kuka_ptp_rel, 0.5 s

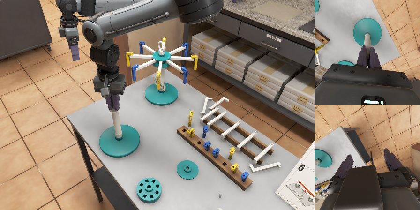R joints 29 -2 -3 75 -2 -98 6, 608 -210 1024, 9 0 -100, 0 -100 0, 94. L joints 83 24 -111 75 -65 -1 21, 536 171 1001, 0 0 -100, 85 -52 0, 11. Torso joints 697. Base. Camera 643 820 1594, -28 -68 -68, -92 39 0

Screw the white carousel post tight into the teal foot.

L: PTP_REL {A1 7.18, A2 -2.94, A3 -13.51, A4 2.67, A5 9.79, A6 7.38, A7 -54.17}
L: GRIP(0.3)
